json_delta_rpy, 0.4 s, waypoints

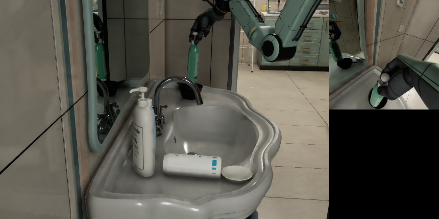R 491 -476 279, 38 14 -91, 33 -94 -1, 21, tips 20 36 149, 30 76 150, 8 76 150, -14 52 67. Camera 436 1251 548, 11 -94 -33, -99 -11 0

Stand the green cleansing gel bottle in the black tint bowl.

{"arm": {"position": {"x": 15.2, "y": -27.9, "z": -12.7}, "rotation": {"roll": -0.5, "pitch": 0.2, "yaw": -4.5}, "grip": 0.06, "thumb": {"thumb_x": 2.2, "thumb_y": 14.2, "thumb_z": -3.4}, "index": {"index_x": -0.6, "index_y": -6.5, "index_z": -1.9}, "middle": {"middle_x": -0.1, "middle_y": -7.7, "middle_z": -3.0}, "ring": {"ring_x": 0.0, "ring_y": -0.7, "ring_z": 0.5}}}
